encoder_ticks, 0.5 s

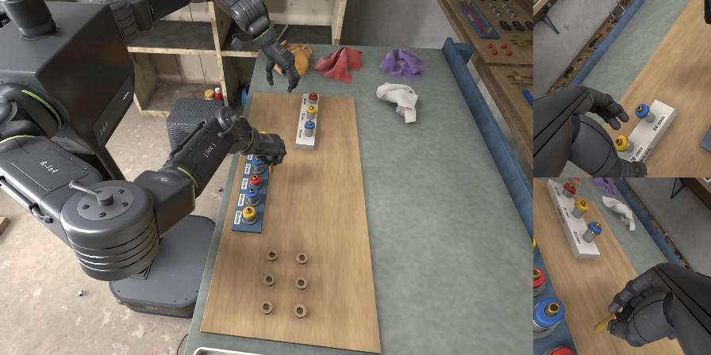R joints 96 34 -109 118 45 -52 70, 492 -12 971, 8 5 -100, 84 54 10, 3, tips 12 31 104, 20 48 105, 5 46 105, -8 35 47, -18 35 43. L joints 87 70 -86 123 68 -59 38, 494 224 1032, 3 -3 -100, -93 36 -4, 47, tips 12 -9 104, 20 -69 105, 5 -69 105, -8 -34 55, -18 -33 50. Torso joints 741. Base. Camera 554 -509 1539, -9 61 -79, 99 12 -2
3139,2435,811,3388,2565,1453,2849,3,12,31,104,20,48,105,5,46,105,-8,35,47,-18,35,43,3038,2848,1075,3450,2819,1379,2481,47,12,-9,104,20,-69,105,5,-69,105,-8,-34,55,-18,-33,50,741,0,0,2048

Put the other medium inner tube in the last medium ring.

3106,2184,857,3305,2549,1339,2969,0,14,43,99,18,39,102,4,41,102,-9,36,46,-18,35,43,3051,2913,1092,3369,2914,1367,2341,47,12,-10,104,20,-70,105,5,-68,105,-8,-34,56,-18,-33,50,743,0,0,2048
